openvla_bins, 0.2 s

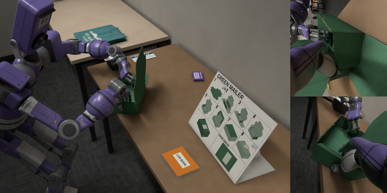R -119 55 1678, 5 82 57, 15 -57 81, 50, tips 21 35 125, 21 103 125, 4 96 126, -16 92 124. L -55 -84 1865, 79 56 26, 21 -64 74, 0, tips 15 -39 124, 21 -51 125, 5 -50 124, -13 -49 122. Base. Camera 1818, -7 -82 -57

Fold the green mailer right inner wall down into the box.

128 128 128 128 128 128 87 128 136 125 128 128 128 128 128 128 127 122 127 128 128 128 128 128 128 0 128 128 128 128 128 128 128 128 128 128 128 128 128 128 128
